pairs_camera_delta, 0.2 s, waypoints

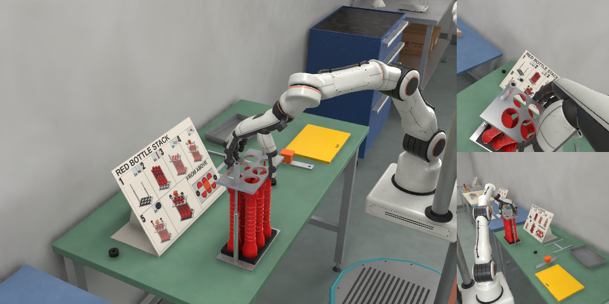R 67 47 1472, 1 87 49, -89 -22 40, 108, tips 22 4 177, 30 133 178, 6 133 178, -17 133 172, -39 131 153. Base. Camera 1052, 0 -87 -49

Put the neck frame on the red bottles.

position x=+0 y=+4 z=+3 rotation rx=+0.1 ry=+0.0 rz=+0.0 grip=-15 thumb thumb_x=-1 thumb_y=+31 thumb_z=-1 index index_x=-1 index_y=-16 index_z=+1 middle middle_x=+0 middle_y=-9 middle_z=-1 ring ring_x=+0 ring_y=-4 ring_z=+0 little little_x=+0 little_y=+1 little_z=+0 | base forward=+0 left=+0 turn_left=+0.0
